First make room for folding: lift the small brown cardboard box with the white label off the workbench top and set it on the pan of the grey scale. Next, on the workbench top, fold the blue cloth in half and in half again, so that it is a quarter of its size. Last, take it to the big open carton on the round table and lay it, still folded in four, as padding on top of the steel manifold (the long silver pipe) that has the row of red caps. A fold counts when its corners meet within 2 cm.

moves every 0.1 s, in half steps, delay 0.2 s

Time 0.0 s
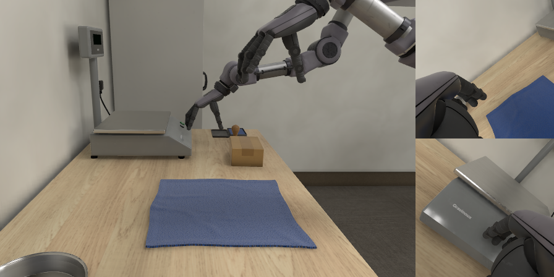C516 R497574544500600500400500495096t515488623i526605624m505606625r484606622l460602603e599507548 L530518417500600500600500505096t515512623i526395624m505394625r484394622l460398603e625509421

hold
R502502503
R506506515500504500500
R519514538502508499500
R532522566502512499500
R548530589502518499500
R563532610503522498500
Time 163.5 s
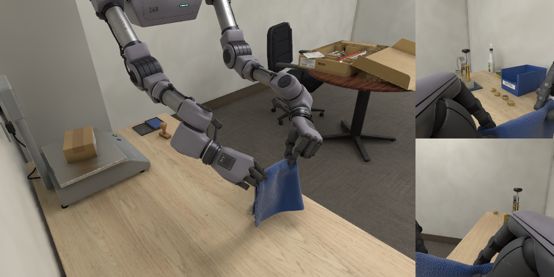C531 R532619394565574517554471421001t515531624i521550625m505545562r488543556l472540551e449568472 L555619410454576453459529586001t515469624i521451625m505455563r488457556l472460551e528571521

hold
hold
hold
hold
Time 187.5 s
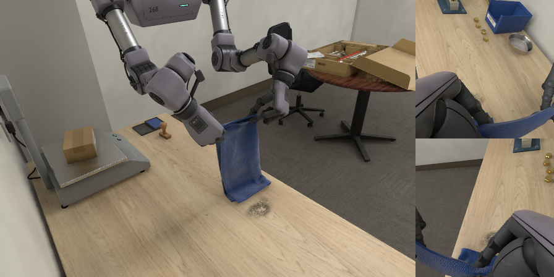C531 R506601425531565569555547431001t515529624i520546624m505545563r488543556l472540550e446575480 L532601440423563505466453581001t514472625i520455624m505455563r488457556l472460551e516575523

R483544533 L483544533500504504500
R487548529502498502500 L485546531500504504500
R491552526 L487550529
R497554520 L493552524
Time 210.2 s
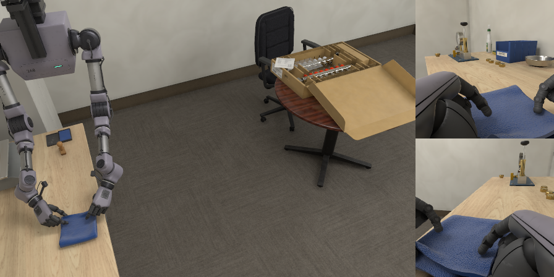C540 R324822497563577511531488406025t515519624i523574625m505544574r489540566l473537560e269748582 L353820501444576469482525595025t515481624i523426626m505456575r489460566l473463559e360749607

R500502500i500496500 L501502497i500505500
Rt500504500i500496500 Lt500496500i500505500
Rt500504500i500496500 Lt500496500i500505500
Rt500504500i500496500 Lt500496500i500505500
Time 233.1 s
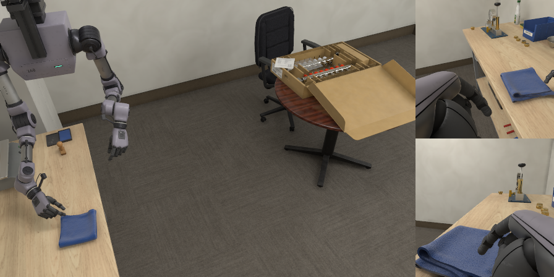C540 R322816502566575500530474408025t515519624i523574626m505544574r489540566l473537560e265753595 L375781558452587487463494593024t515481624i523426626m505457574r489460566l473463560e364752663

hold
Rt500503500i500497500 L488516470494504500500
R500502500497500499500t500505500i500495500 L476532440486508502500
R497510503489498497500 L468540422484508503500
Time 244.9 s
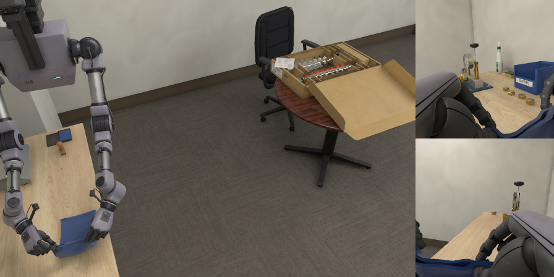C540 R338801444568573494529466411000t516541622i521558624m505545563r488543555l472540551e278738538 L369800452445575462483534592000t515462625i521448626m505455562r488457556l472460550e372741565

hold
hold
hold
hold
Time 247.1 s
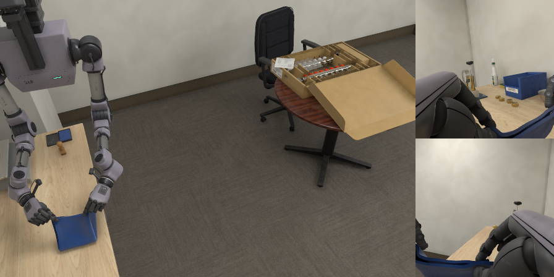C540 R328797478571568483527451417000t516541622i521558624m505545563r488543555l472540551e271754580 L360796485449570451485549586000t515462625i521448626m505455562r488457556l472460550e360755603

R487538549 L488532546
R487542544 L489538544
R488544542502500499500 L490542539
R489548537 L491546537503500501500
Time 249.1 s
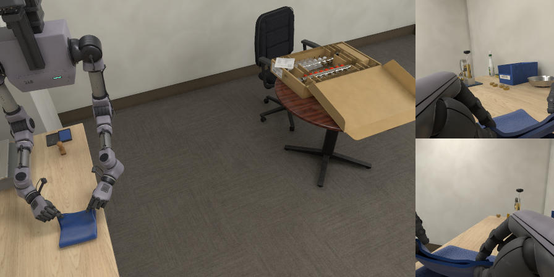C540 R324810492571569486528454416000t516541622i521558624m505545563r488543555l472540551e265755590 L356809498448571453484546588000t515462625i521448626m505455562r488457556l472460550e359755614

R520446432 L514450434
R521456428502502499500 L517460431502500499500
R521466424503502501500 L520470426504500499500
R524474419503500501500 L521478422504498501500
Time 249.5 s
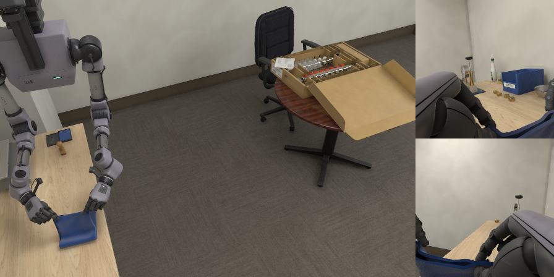C540 R328799479570570486528455415000t516541622i521558624m505545563r488543555l472540551e270755583 L359798486448571453484545588000t515462625i521448626m505455562r488457556l472460550e358755606

R525486416505500503500 L522490421505498503500
R522498415507500502500 L522500421507500502500
R523510417508500504500 L523510423509500501500
R522520419509500503500 L521518424509500501500
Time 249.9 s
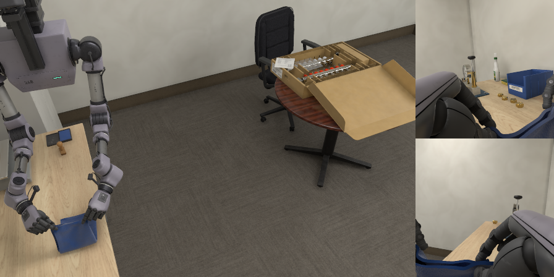C540 R333794463570571488528458414000t515541622i521558624m505545563r488543555l472540551e274752568 L363794470447572456483542589000t515462625i521448626m505455562r488457556l472460550e362753591

R522528427509500503500 L519526431509500501500
R519534437510500505500 L520530439511500501500t502485495
R510520465
R495494510498502501500 L499494511497498499500
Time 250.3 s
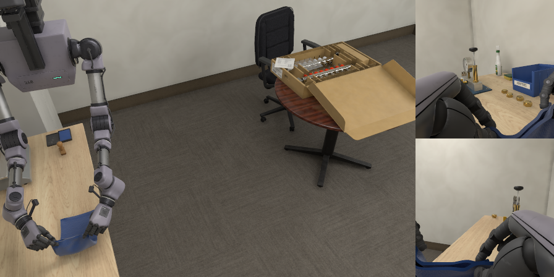C540 R337799447569572493529464411000t515541622i521558624m505545563r488543555l472540551e277743546 L367799456446574461483536592000t515462625i521448626m505455562r488457556l472460550e369745572

R483484552491502499500 L485484551491500497500
R480480568489500497500 L482482567491500497500
R482476561488500496500 L483478558489500497500
R483482563488500496500 L483482558489500497500
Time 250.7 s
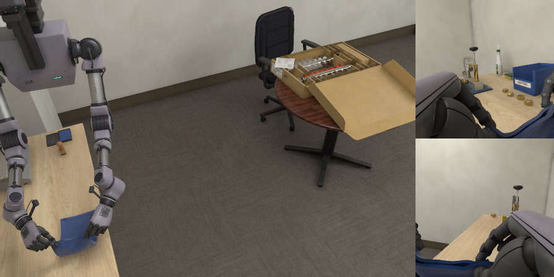C540 R336798450568573491529462412000t515540622i521558624m505545563r488543555l472540551e277743545 L367798459447574459483538591000t514462625i521448626m505455562r488457556l472460550e370745571

R482494567491500497500 L481492565489500497500
R484498566491500497500 L481498565491500497500
R483504564492500496500 L483504563491500499500
R483512564495500497500 L481510559494500500500
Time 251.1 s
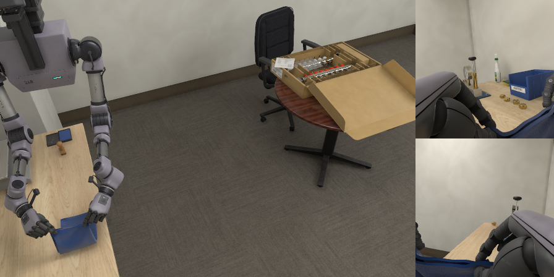C540 R332795462570570485528455415000t515541622i521558624m505545563r488543555l472540551e275751563 L364794471449572453484545588000t515461625i521448626m505455562r488457556l472460550e364752587

R483518563495500497500 L484516560494500500500
R484522560 L483520558
R483528556497498499500 L485526556497502499500
R484534554497498499500 L485530551
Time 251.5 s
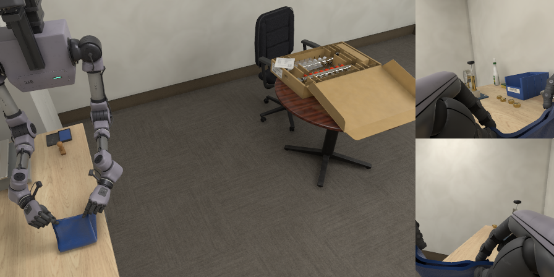C540 R329797475570569482527451417000t515541622i521558624m505545563r488543555l472540551e272754577 L360797483449570450484549586000t515461625i521448626m505455562r488457556l472460550e360755601

R485538549 L487536549498500501500
R488542548 L488540546
R488546542502500499500 L489544544501500502500
R487552538 L490548539
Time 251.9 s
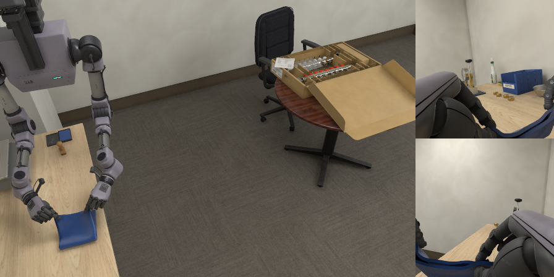C540 R326804486571568482527450418000t515541622i521558624m505545563r488543555l472540551e268755586 L357803494450570449484550585000t515461625i521448626m505455562r488457556l472460550e359755611

R490554533504500501500 L491550537504502501500
R491556530 L494552532504500501500
R495550523506498500500 L495546523505500503500
R494536515507498502500 L496532512505500503500
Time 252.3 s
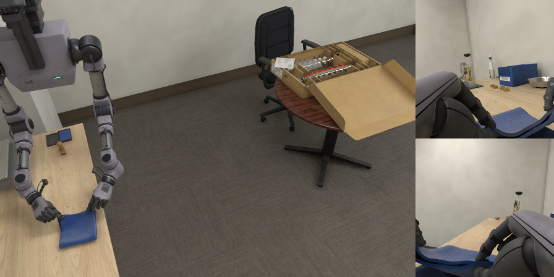C540 R324815494571569483527452417000t515541622i521558624m505545563r488543555l472540551e264755589 L355813502449571451485549586000t515461625i521448626m505455562r488457556l472460550e360755615

R499520504 L499516503504502501500
R499510503
hold
L500500500
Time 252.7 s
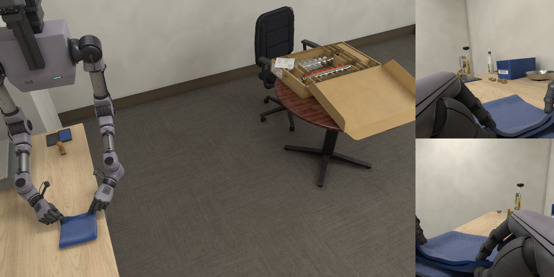C540 R323821496570570486528454416000t515541622i521558624m505545563r488543555l472540551e263755587 L355819504448571453484546587000t515461625i521448626m505455562r488457556l472460550e361755615

hold
Rt501503499i500496499m500500501r500500501 Lt501488496i499511496m500500501r500501501l500500501
Rt500493501i500504500m500499505r500498505l500498503 Lt501501498i500498499m500501505r500502504l500501504
Rt500482502i501513501m500499509r500497507l501497506 Lt501515499i502480501m500499507r500501507l501502507
Rt500480502i502515502m500501508r500499506l500499505 Lt501518499i502477500m500501509r500502509l500501506
R500500500500502500500t500485501m500500506r500500506l500499505 Lt500517500i502476499m500501507l500501505
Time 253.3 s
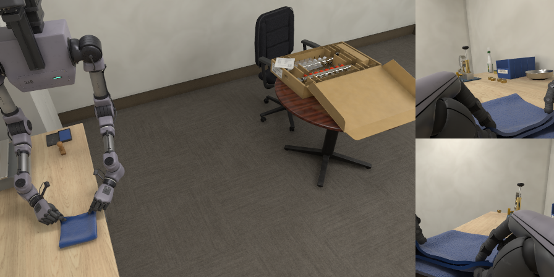C540 R323822496570570486528454416000t515537623i522560624m505544566r488541558l473539553e262755587 L355819504448572453484546588000t514464625i521449626m505456565r488458558l472461553e361755615

Rm500500504r500500504l500500504 Lt500509500i501491498
Rm500499502 Lt500503500
Rl500500501 Li500502500m500500501
hold
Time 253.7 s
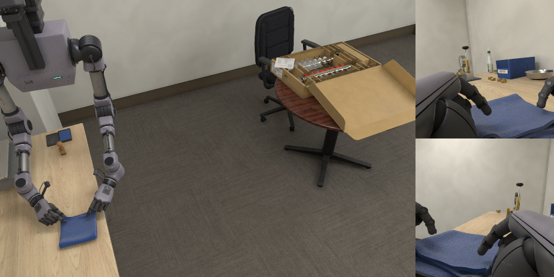C540 R323822496570570485527454415024t515520624i523573626m505544574r489540565l473538559e263755588 L355819504448572453484546588025t515481624i523425626m505457574r489460566l473462559e361755615

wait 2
R502498499 L500498500
R502496499 L500496500
R500494500 L500494500
L500494500
R500494500
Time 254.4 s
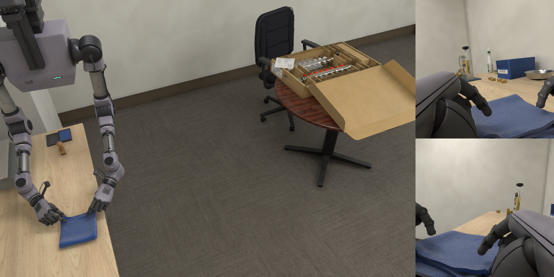C540 R323821496570570485527454415024t515519624i523573626m505544574r489540566l473538560e263755588 L355819504448572453484546587025t515481624i523426626m505457574r489460566l473462559e361755615

R502494499 L500496500
R500494500 L500494500
R500496500
L498496501
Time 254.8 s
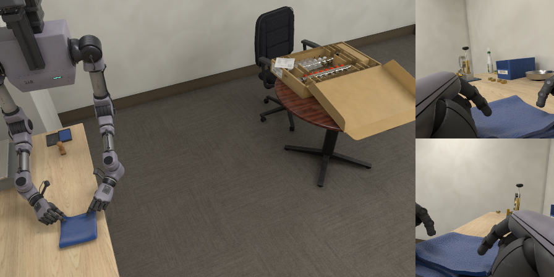C540 R323820496570570485527454415024t515519624i523573626m505544574r489540566l473538560e263755589 L355818504448572453484546588025t515481624i523426626m505457574r489460566l473462559e361755616

hold
R500498500
hold
hold
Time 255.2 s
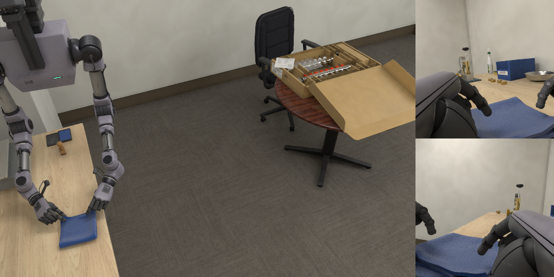C540 R323820496570570485528454415024t515519624i523573626m505544574r489540566l473538560e263755589 L355817504448572453484546587025t515481624i523426626m505457574r489460566l473462559e360755616

hold
R494498508 L505474528506496500500
R491496518 L511448558513494502500
R489494525504498501500 L517430570521492501500
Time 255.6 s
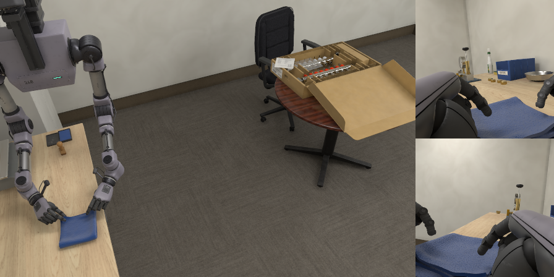C540 R323819496570570485527454415024t515519624i523573626m505544574r489540566l473538560e263755589 L355817504448572453484546588025t515481624i523426626m505457574r489460566l473462559e360755616

R494490519509498503500 L526426561526490502500
R496482506515500506500 L536422551528488501500
R494478506519500506500 L540424558530488503500
R494476506523500505500 L544432563528488501500
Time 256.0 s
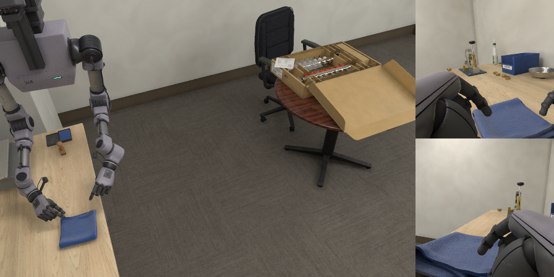C540 R321818500569571489529458414024t515519624i523573626m505544574r489540566l473538560e263755594 L359803517450577462478532592025t515481624i523426626m505457574r489460566l473462559e352753630

R493476504521500506500 L547438565526490502500
R497486503515500506500 L550444568521492501500
L552448567520494502500
L553448571520494502500
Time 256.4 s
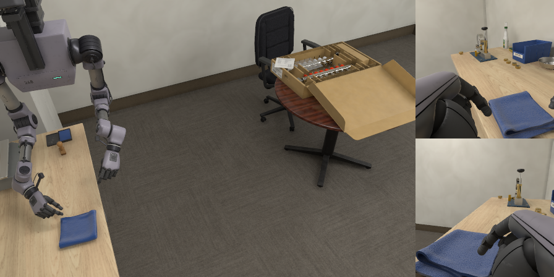C540 R320813502567575499530472409024t515519624i523573626m505544574r489540566l473538560e266754597 L368789531451583473471514595025t515481624i523426626m505457574r489460566l473462559e352750640

L553448571520492502500
L553448571521492501500
R500500500 L548452564519494500500
L530470539511496501500
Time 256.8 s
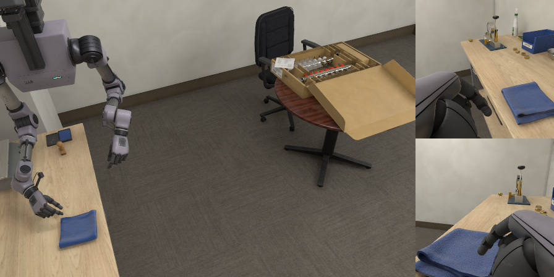C540 R320813502566575501531474408024t515519624i523573626m505544574r489540566l473538560e267754597 L379779546452586482465500594025t515481624i523426626m505457574r489460566l473462559e369745654

L509490514
hold
hold
R514502472
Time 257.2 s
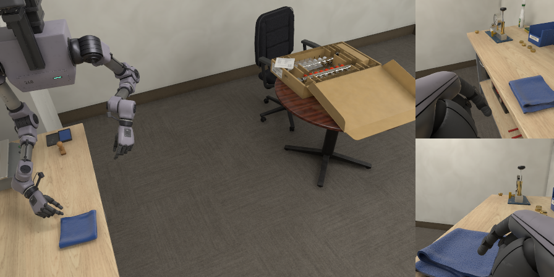C540 R320813502566575500531474408024t515519624i523573626m505544574r489540566l473538560e267754597 L384773552452587486463494593025t515481624i523426626m505457574r489460566l473462559e389735664

R526506445 L500500500
R529508436
R524514450
R509522476
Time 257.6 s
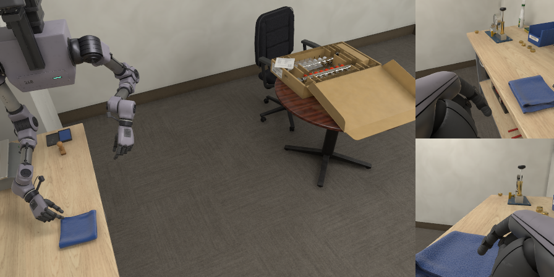C540 R323814495566575500531474408024t515519624i523573626m505544574r489540566l473538560e269755592 L384773552452587486463494593025t515481624i523426626m505457574r489460566l473462559e389735664

R498524494500502500500
R492524509
R493520511
R494516508
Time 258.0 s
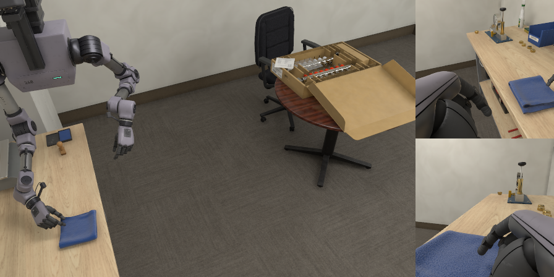C540 R325818490566575500530474408024t515519624i523573626m505544574r489540566l473538560e270755583 L384773552452587486463494593025t515481624i523426626m505457574r489460566l473462559e389735664

R496512506
R497508503
Rt499499500
R498502501
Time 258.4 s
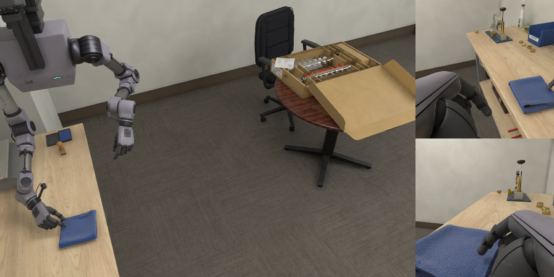C540 R324821492566575500530474408023t516520624i523573626m505544574r489540566l473538560e269755583 L384773552452587486463494593025t515481624i523426626m505457574r489460566l473462559e389735664

Rt498498500
hold
Rt498497501
R500500500
R499488503
R497474505t498497500
R489458512t498497500
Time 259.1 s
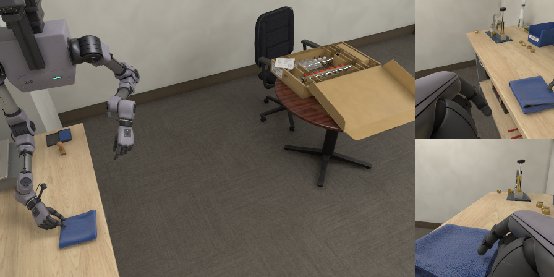C540 R323821492566575500530474408023t516520625i523573626m505544574r489540566l473538560e268755583 L384773552452587486463494593025t515481624i523426626m505457574r489460566l473462559e389735664

R479446520t499499500
R466444530t501501500
R457450537
R468468525
